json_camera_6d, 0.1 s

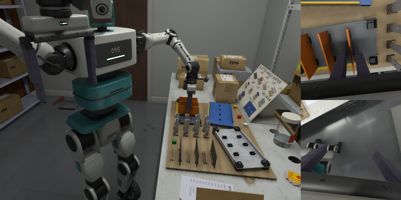R -203 -33 515, -1 90 44, -64 33 -69, 128. L 240 46 1279, -1 90 44, -14 43 -89, 20. Base. Camera 684, 1 -90 -44
{"right": {"position": [-0.203, -0.033, 0.515], "rotation": [0.765, 0.286, -0.577, -0.644, 0.329, -0.691], "gripper": 0.128}, "left": {"position": [0.240, 0.046, 1.279], "rotation": [0.991, 0.064, -0.119, -0.135, 0.433, -0.891], "gripper": 0.020}, "base": [0.000, 0.000, 0.000]}

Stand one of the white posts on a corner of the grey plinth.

{"right": {"position": [-0.204, -0.033, 0.515], "rotation": [0.765, 0.286, -0.577, -0.644, 0.329, -0.691], "gripper": 0.128}, "left": {"position": [0.242, 0.028, 1.262], "rotation": [0.991, 0.063, -0.120, -0.135, 0.432, -0.891], "gripper": 0.038}, "base": [0.000, 0.000, 0.000]}
